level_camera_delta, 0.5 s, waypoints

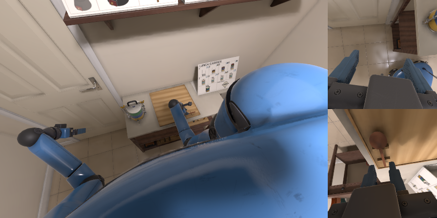R 191 855 462, 54 82 18, -31 0 95, 28. L -536 657 226, -1 90 43, 100 0 2, 94. Base. Camera 935, 0 87 50, 100 0 0

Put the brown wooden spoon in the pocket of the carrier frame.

R518543507500500500500 L500500500 B500500500
